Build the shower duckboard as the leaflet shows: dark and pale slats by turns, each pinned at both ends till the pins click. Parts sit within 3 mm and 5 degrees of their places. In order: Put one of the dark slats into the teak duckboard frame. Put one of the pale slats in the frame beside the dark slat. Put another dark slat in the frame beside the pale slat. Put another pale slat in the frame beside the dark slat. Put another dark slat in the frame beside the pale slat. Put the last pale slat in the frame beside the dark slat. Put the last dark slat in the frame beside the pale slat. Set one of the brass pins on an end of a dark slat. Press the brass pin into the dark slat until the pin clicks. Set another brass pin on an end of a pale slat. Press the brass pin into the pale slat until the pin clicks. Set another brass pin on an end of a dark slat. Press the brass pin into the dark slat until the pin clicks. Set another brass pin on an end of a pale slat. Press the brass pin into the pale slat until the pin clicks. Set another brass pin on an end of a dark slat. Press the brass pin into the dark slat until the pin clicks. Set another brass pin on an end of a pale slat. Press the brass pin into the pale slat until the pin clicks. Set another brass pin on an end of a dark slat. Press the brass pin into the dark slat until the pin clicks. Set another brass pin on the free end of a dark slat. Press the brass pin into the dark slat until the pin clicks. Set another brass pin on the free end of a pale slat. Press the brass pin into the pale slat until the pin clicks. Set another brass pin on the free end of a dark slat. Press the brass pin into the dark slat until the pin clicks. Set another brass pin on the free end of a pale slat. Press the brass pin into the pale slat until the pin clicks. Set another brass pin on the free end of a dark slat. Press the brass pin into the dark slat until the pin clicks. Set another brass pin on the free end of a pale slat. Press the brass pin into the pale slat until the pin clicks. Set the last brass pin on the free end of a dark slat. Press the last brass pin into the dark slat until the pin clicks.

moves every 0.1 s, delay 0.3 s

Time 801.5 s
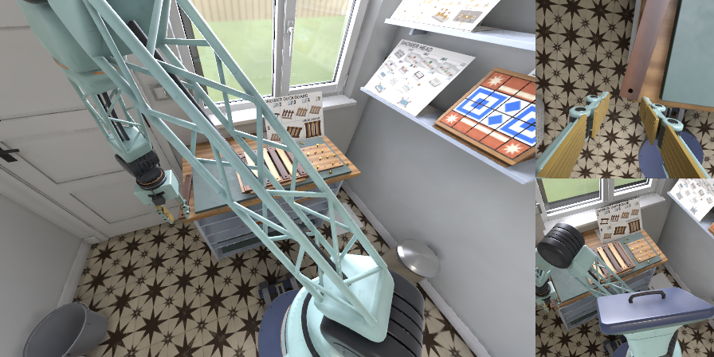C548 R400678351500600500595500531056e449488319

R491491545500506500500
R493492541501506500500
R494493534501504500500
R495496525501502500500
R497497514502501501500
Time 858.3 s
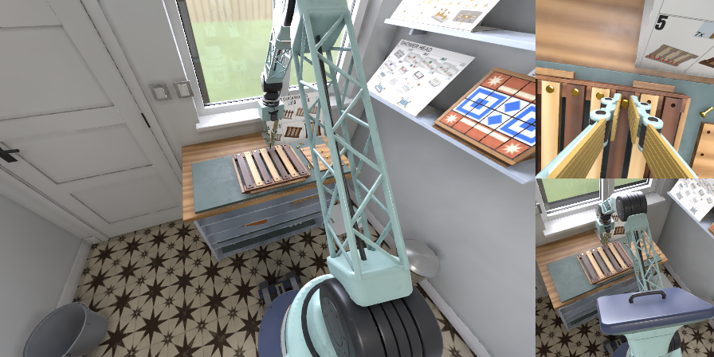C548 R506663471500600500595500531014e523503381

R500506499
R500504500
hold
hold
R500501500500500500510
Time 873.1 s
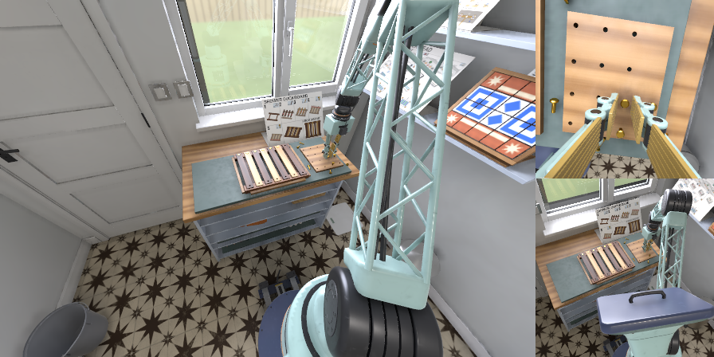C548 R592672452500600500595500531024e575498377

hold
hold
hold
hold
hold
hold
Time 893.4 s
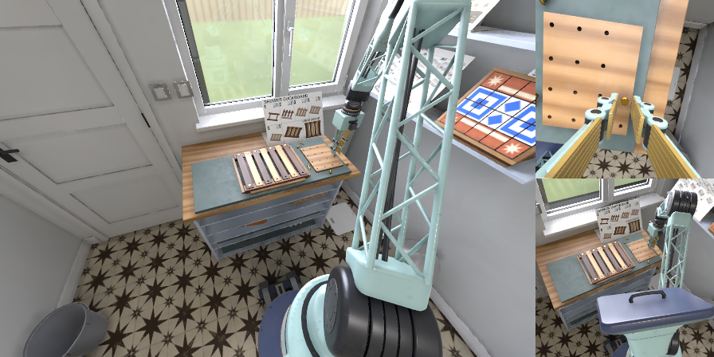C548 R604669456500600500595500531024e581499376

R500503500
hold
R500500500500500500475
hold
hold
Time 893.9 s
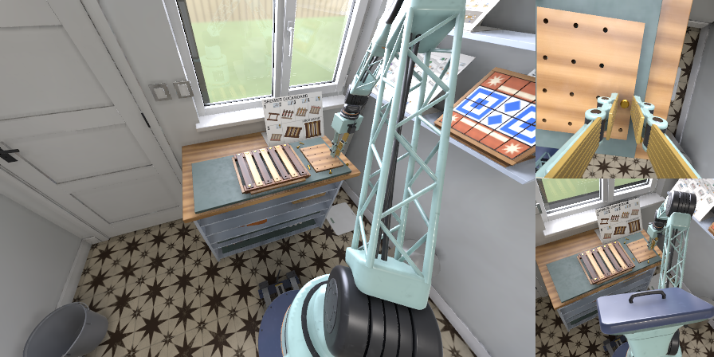C548 R604672456500600500595500531024e582502378

hold
hold
hold
hold
hold
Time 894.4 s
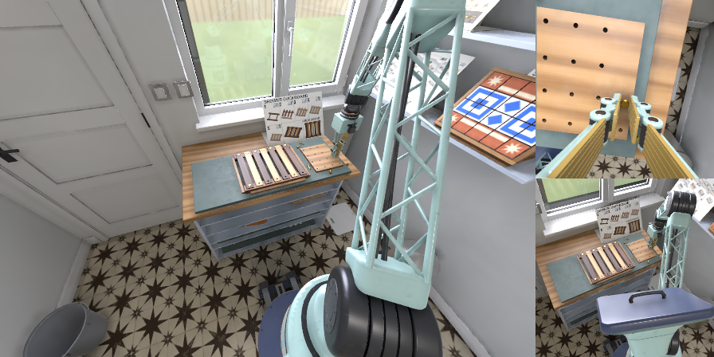C548 R604672456500600500595500531014e582502378

R500494500
R499486500
R496475498
R490471495
R477475488
R464485482
R456493478
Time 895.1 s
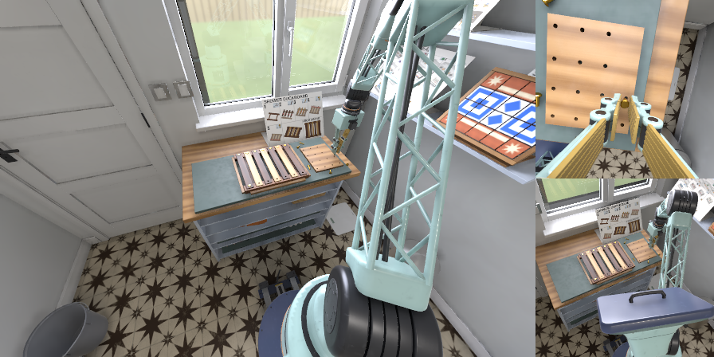C548 R603666456500600501595500531014e581498375

R455497478
R455500478498500501500
R455500478
R455500478
R455500477
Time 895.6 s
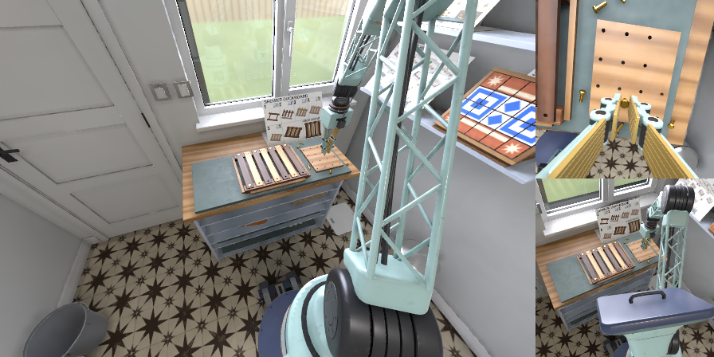C548 R581658445501600502595498531014e568486367

R455500477
R455500477
R455500478
R455500478
R455501478
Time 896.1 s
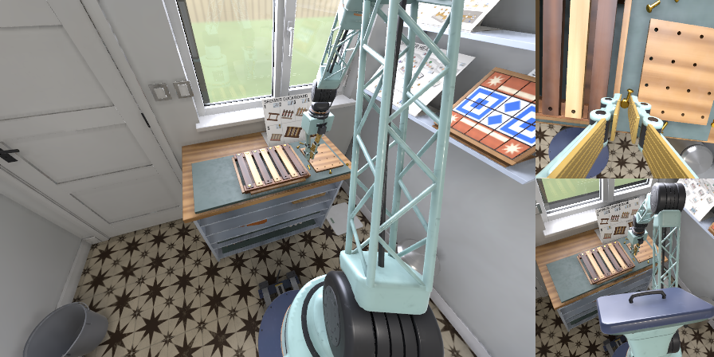C548 R556658432501600501595498531014e553480362

R455500478
R454500478
R454500478
R455501478
R455500477
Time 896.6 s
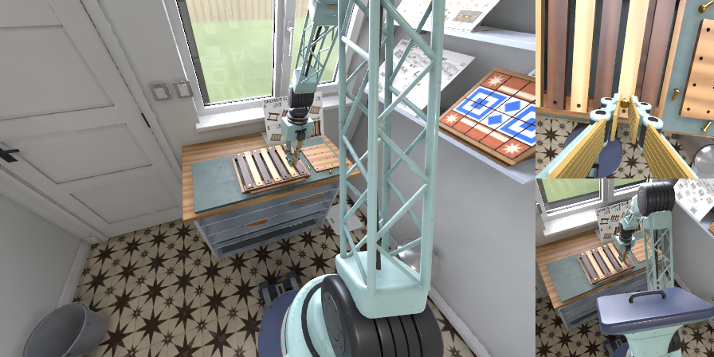C548 R531658420502600501595498531014e538475356

R455500478
R455500478
R458501479
R462501481
R470505486
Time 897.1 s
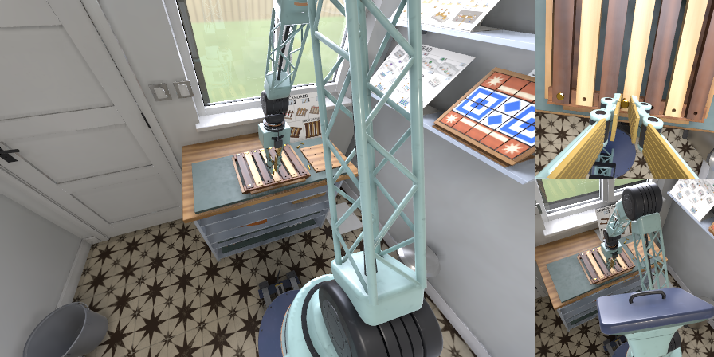C548 R506658408502600501595498531014e522472350

R478508490
R489506496
R497502499
hold
hold
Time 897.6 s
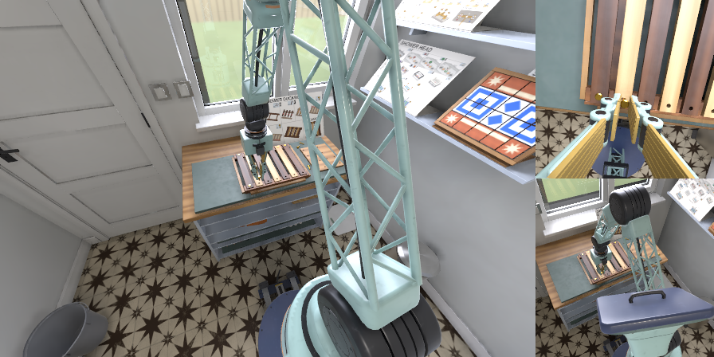C548 R490660400501600500595499531014e510472346

R501503498
R502506496
R501507497501500500500
R500506499
R500507500
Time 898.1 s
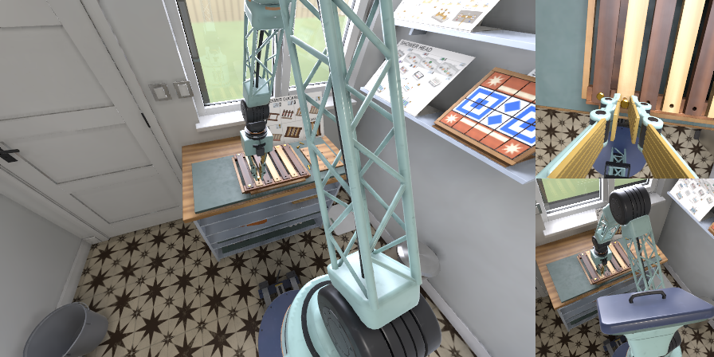C548 R490662399500600500595500531014e510473347

R500507500
R500507500
R500506500
R500504500
hold
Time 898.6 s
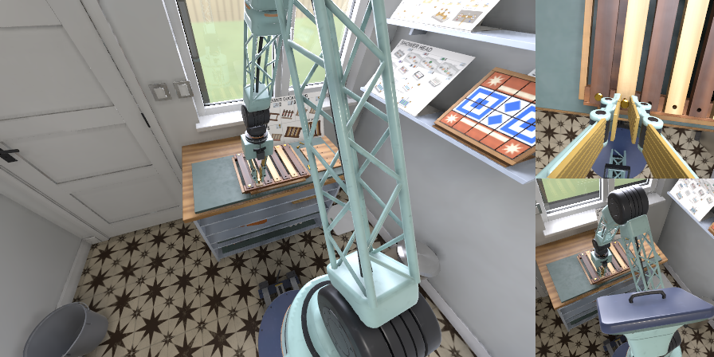C548 R490665398500600500595500531014e509475349

hold
R500501500500500499510
hold
R500501500500500500500
hold
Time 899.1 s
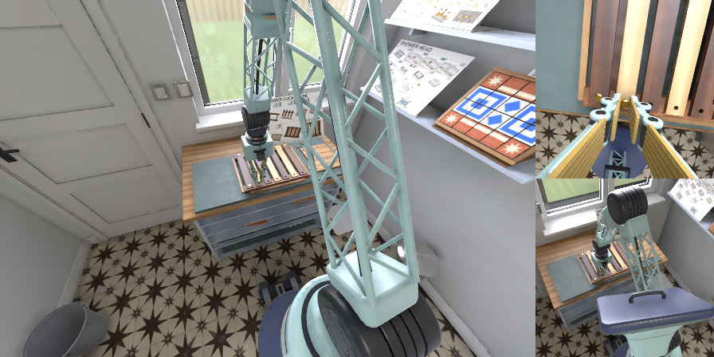C548 R490667398500600501595500531014e509476350

R501496500
R503490501
R507489502
R512494504
R511501504
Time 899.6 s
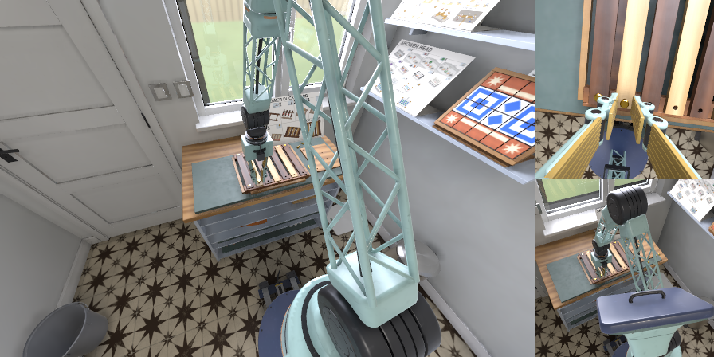C548 R490666398500600500595499531024e509475350

R506505502
R501508500
R500509500
R499510500
R499510500
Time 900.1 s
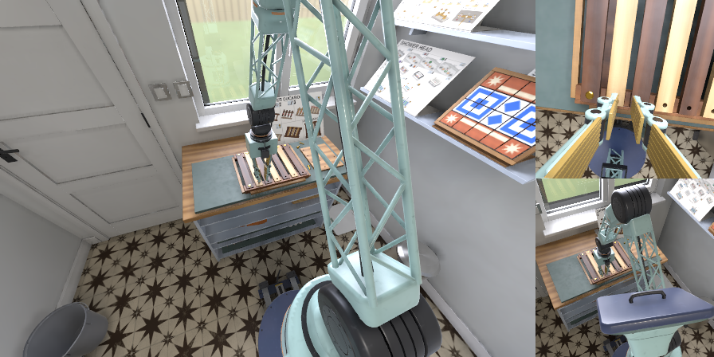C548 R495665400500600500595500531024e512474350

R500511500
R500514500
R500512500
hold
hold
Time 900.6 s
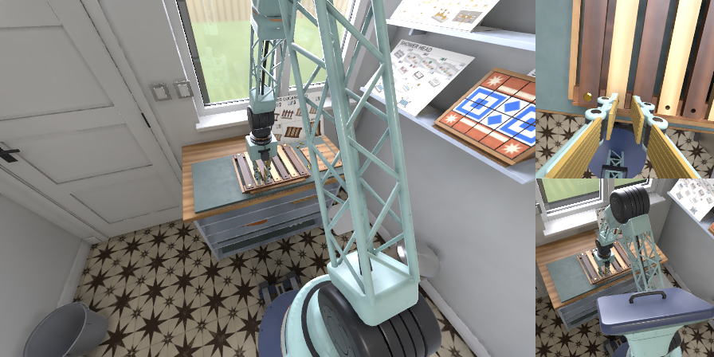C548 R494668400500600500595500531024e511476353

R505494502
R511481504500502499500
R526477508500504499500
R541484514499507499496
R550494517498510500500
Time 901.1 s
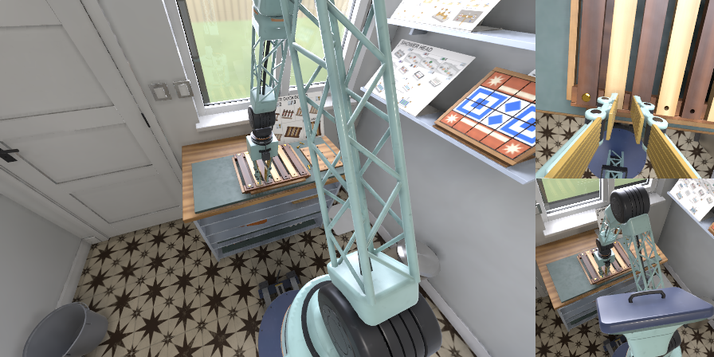C548 R495668400500600500595500531024e512476352

R551498517499511500500
R551500517499512499500
R552500518499512499500
R553500518499513499500
R552500517498514499500
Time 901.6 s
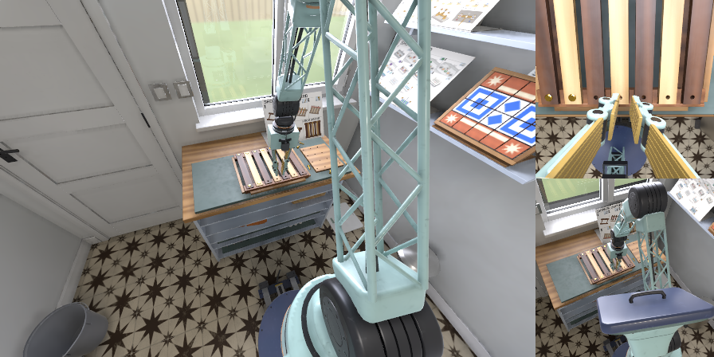C548 R516661407498600498599502517020e528473352

R551501517498515498500
R552501518499515498500
R552500518499515498500
R552500517499515499500
R551501517499515499500
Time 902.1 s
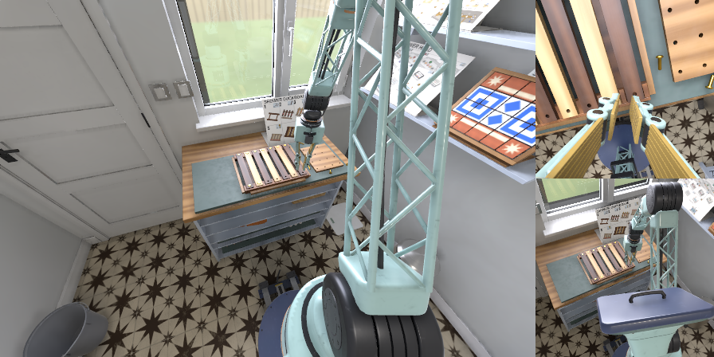C548 R545661416496600495600503491020e547476358

R552501517498515498500
R551500518498515498500
R551501518499515499500
R552501517499514499500
R552501516499513499500
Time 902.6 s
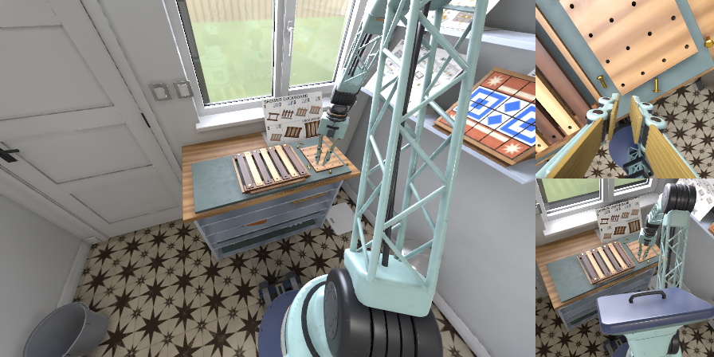C548 R576661427494599492592502460020e566482363

R551501517499512498500
R551501517500511498500
R547507517500510499500
R542513514500508499500
R527520509500506498500
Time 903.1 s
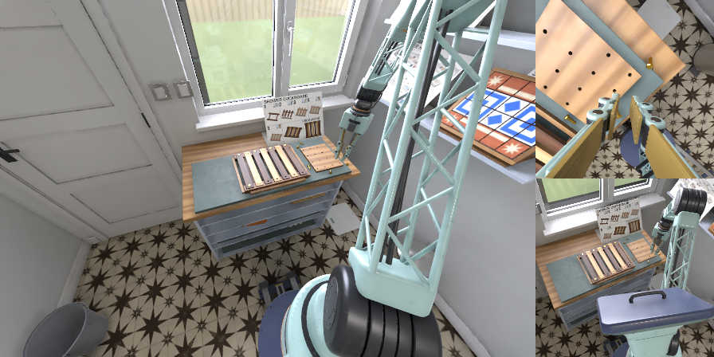C548 R605661436491599490579501438020e584490367

R511522504501504498500
R502515501501502498500
R500506500
hold
hold
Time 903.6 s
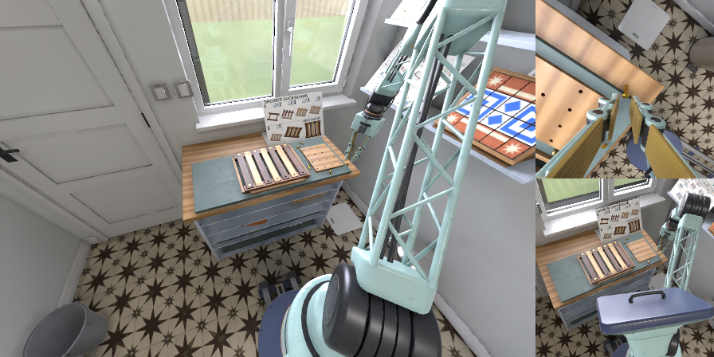C548 R620669441489599490570500429020e597501372

R499507500
R500513500
R500515500
R500512500
R500509500
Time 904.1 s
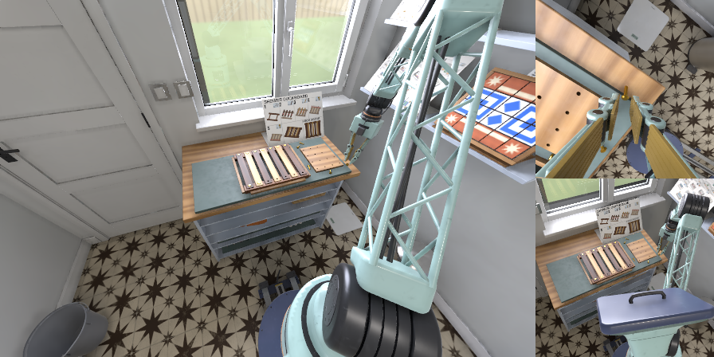C548 R620672441491599491570500429020e597502373

R500507500
hold
hold
hold
R500500500500500500479
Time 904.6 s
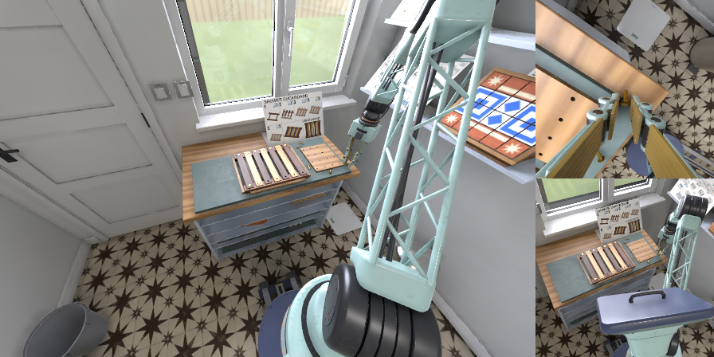C548 R620677441491599490570500429020e598506376

hold
hold
hold
hold
hold
hold
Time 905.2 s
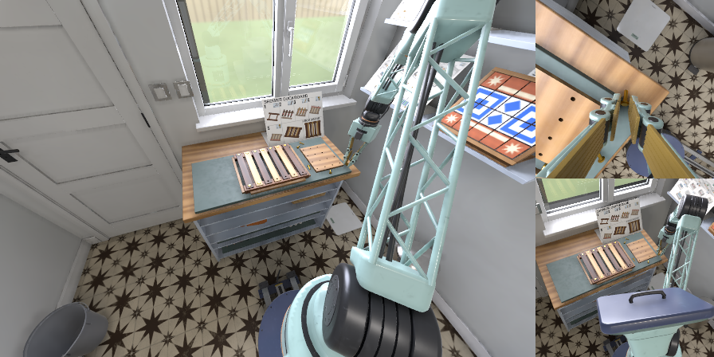C548 R620677441491599491570500429015e598506376

hold
R500494500
R500485500500499500500
R499473500499496500500
R496466500497493499500
R483465496494488499500
R469471491492484498500
R457484488491481497500
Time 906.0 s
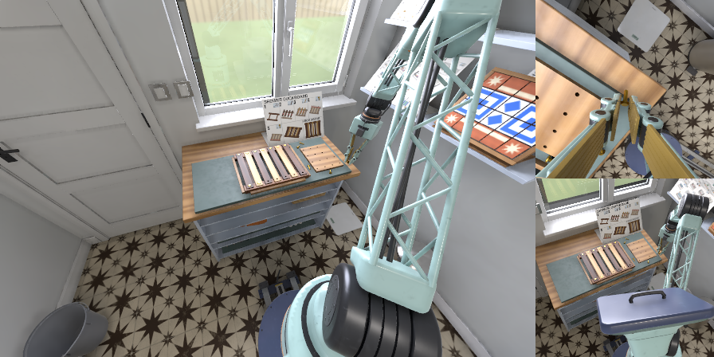C548 R620671441491599491572500431014e596502373

R451495486490479498500
R449501486490478498500
R448501485489477498500
R448501485489475498500
R450502486489474498500
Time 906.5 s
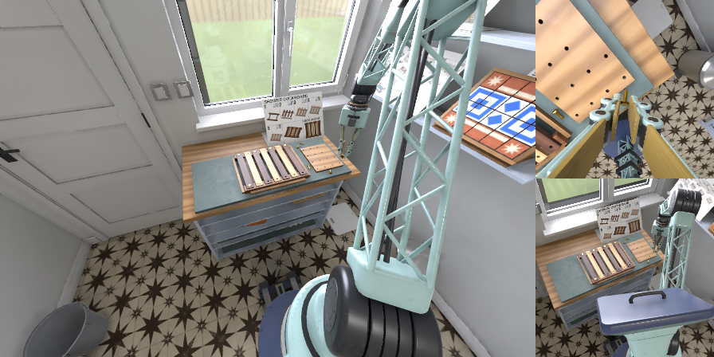C548 R603658436500598478589490456014e580494372

R450502485489474497500
R450501485489474497500
R449501485488474497500
R450501484488474498500
R450502484489474498500
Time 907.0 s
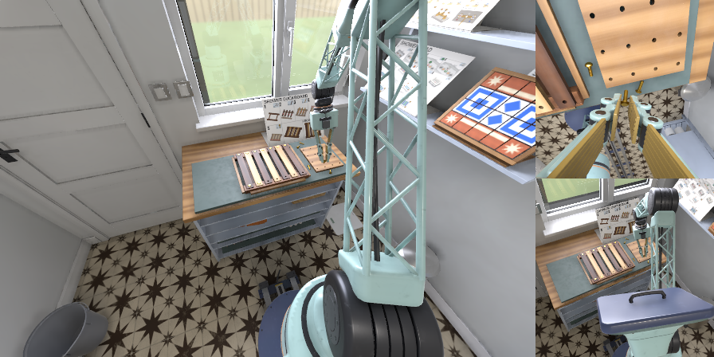C548 R575659428519592465598482505014e554495377

R451501484490475498500
R451501484490476497500
R451501484490476498500
R451501483490477498500
R451501482491479498500
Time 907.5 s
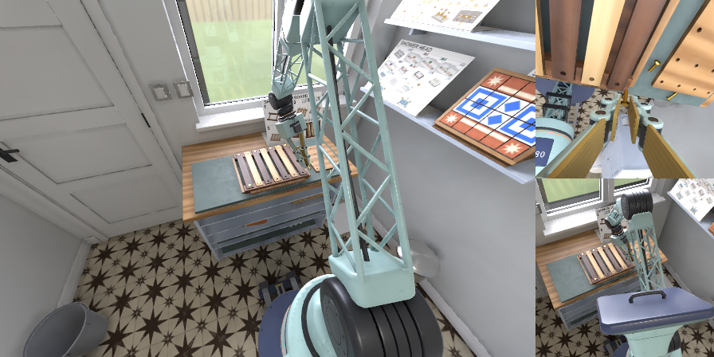C548 R548659420543582463581483556014e524498378

R451501483492480498500
R452501483492482499500
R454501484493484499500
R458501485494487499500
R466503488496491500500
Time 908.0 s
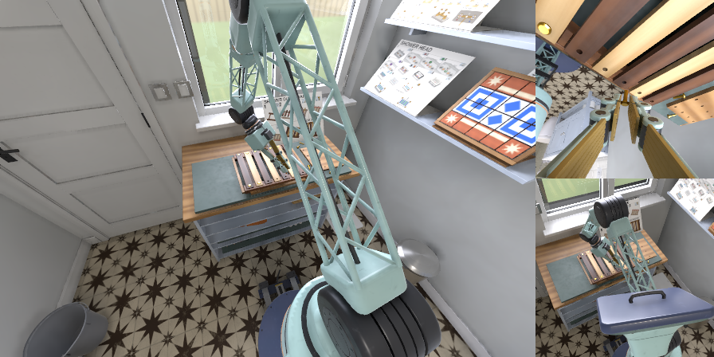C548 R520660410562574473548492587014e495500371

R476505492497495500500
R488504496
hold
hold
hold
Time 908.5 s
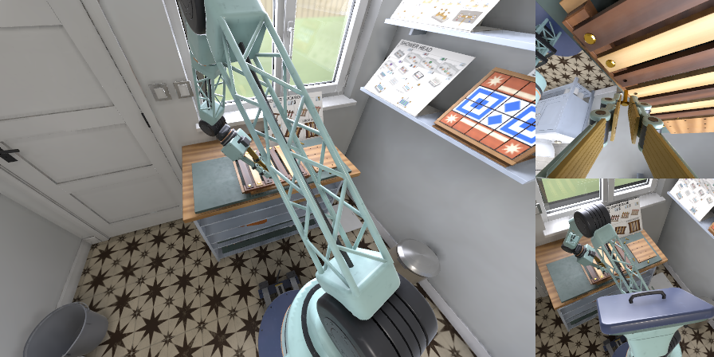C548 R499661403569570482526499597014e476503364

hold
R500503500
R499507500
R499508500
R500507500
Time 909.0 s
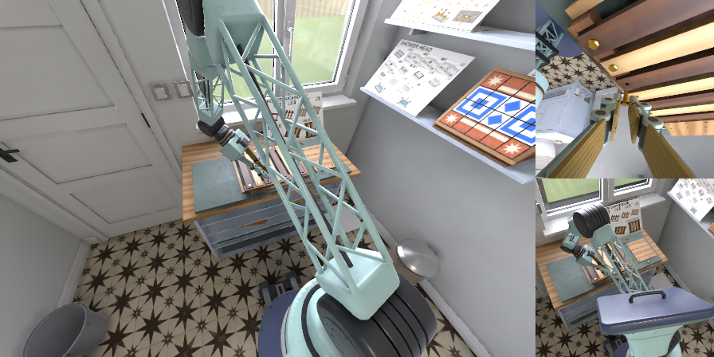C548 R499662403568571481527500596014e476504364

R500506500
R500506500501500501500
R500506500
R500506500
R500504500
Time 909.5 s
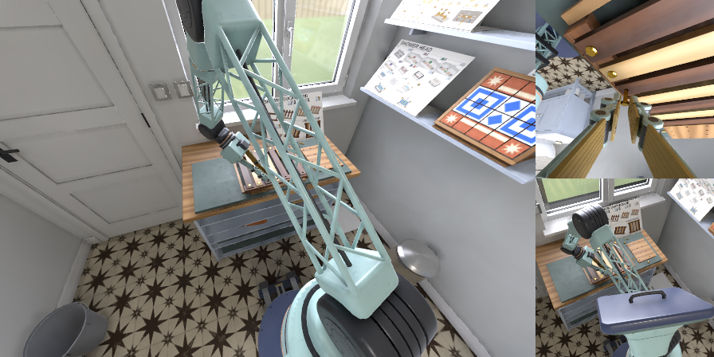C548 R498665403569570481527500596014e475506365

hold
hold
R500501500500500500510
R500501500500500500509
hold
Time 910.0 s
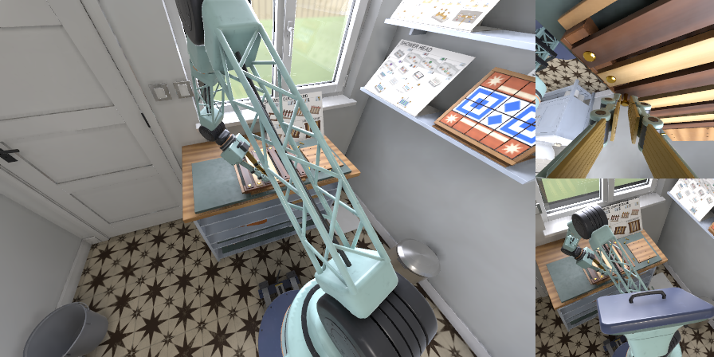C548 R498667403568571482527499596014e474508366

hold
R501497501
R501490501
R502487502
R503488504
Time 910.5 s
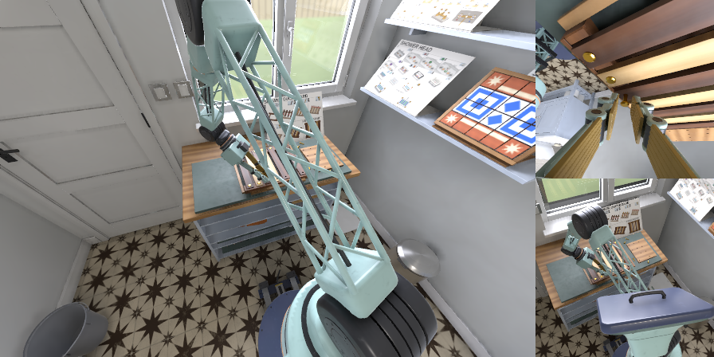C548 R498668403568571482527499596024e475508366

R505492507
R507496509
R507502508
R504506504
R500508501
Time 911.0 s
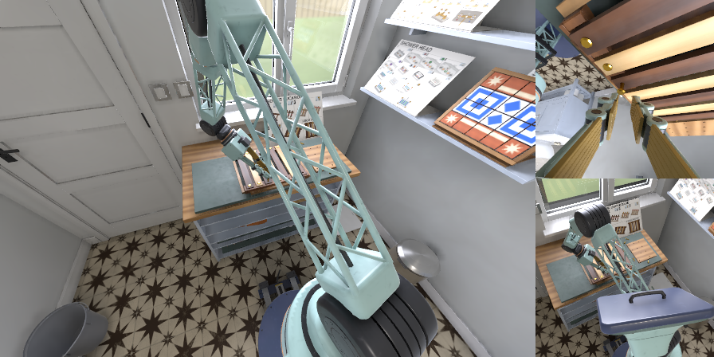C548 R500662405568571482527499596024e477504365

R499509500
R500510500
R501510500
R500511500
R500513500
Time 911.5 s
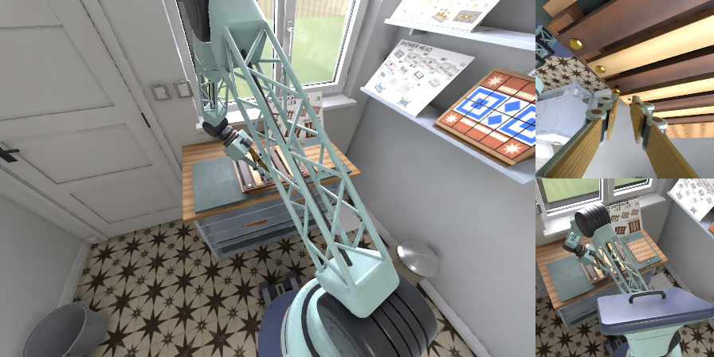C548 R501665407568571481527500596024e478507367

R500511500
hold
hold
R503496506502501501500
R507486513503503502500
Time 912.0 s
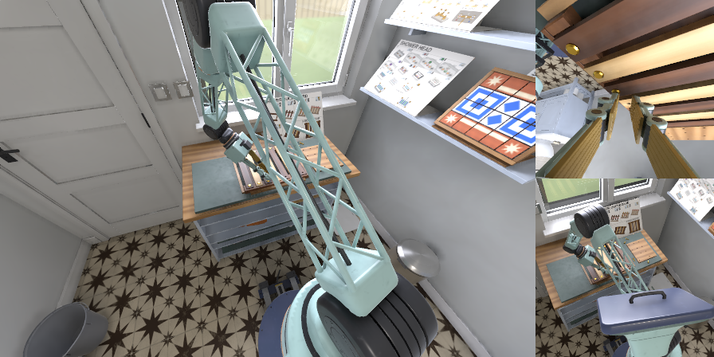C548 R502668407569570481527500596023e477509369

R517484526506509503500
R524489538509516503491
R528496544510521504500
R528498544511524505500
R528499544513526505500
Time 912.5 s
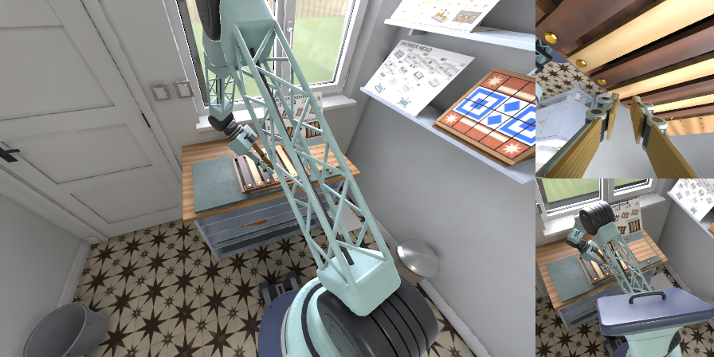C548 R507663416565573479536495593024e483507370

R529500544515528505500
R529499543516529506500
R530499543517531507500
R530499544518532507500
R530499543518532507500
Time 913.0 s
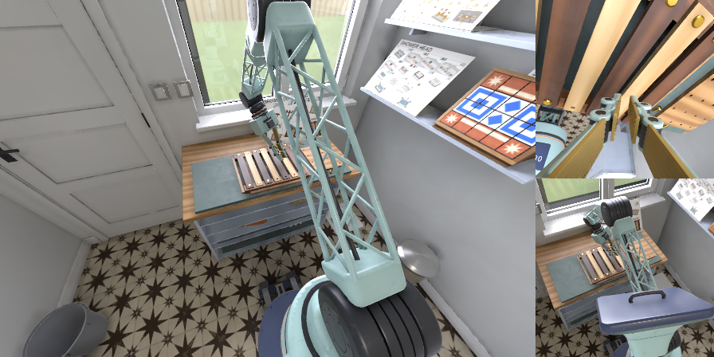C548 R522662439544584468577482561015e506510383

R529499543518532507500
R530499544518531507500
R529499544517529506500
R528500543516527506500
R525507539514524505500
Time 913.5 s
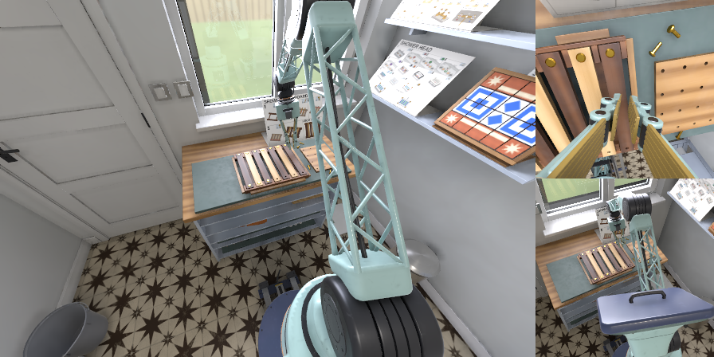C548 R539661463516596477599483499015e531510388

R522514534512520504500
R513521521510514503500
R505522509508509502500
R500514502505504501500
hold
